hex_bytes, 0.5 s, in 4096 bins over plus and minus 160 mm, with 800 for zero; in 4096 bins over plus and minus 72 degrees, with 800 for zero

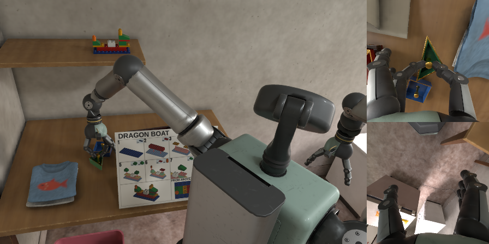R 614 713 814, 0 100 0, -66 0 75, 126, tips 0 -75 145, 23 74 147, 0 74 147, -23 74 147. L -302 838 969, 8 97 -23, -94 0 -33, 10, tips 0 17 144, 23 -80 144, 0 -11 146, -23 -80 144. Base. Camera 929, 5 55 83, 100 -8 0

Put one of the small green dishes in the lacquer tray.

80080080080080080000080080080080080080080080080080080080081375C6408008037F0FFF80080080080080080080080080080081A80A800800800
